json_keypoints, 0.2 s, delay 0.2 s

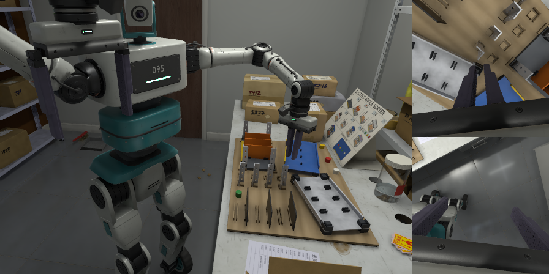R 371 -347 489, 0 0 -100, 0 -100 0, 128. L 482 352 155, -1 0 -100, -99 15 1, 15. Base. Camera 833 -583 684, -58 69 -44, 77 64 1
{"right": {"points": [370.5, -347.3, 608.6, 370.6, -273.4, 488.6, 370.5, -421.4, 488.7]}, "left": {"points": [482.9, 352.3, 275.1, 464.4, 354.7, 155.2, 499.1, 349.3, 154.9]}, "base": [0.0, 0.0, 0.000]}

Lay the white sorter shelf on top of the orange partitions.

{"right": {"points": [370.7, -347.5, 608.4, 370.8, -273.5, 488.4, 370.7, -421.5, 488.4]}, "left": {"points": [559.3, 303.3, 244.4, 544.2, 294.2, 124.4, 574.7, 311.6, 124.4]}}
